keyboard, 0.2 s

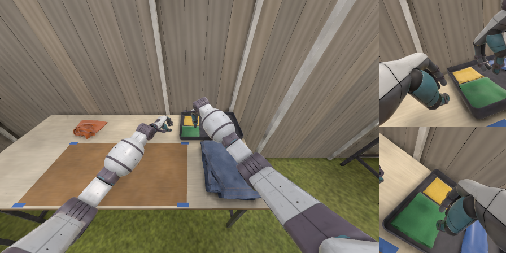R 41 646 750, 1 100 -7, -7 7 99, 23, tips 21 37 153, 30 80 155, 6 80 154. L -147 641 707, 39 84 38, 1 41 -91, 22, tips 22 -37 153, 30 -79 154, 6 -79 154. Base. Head 0 42. Camera 1550, 0 67 74, 100 0 0

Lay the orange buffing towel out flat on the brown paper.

R> d10 r11 s6 i2 q1 j1 z8 thumb 0 -6 0 index 0 5 0 middle 0 6 0 L> a3 r10 s2 k1 e1 j2 z9 thumb 0 6 0 index 0 -6 0 middle 0 -6 0
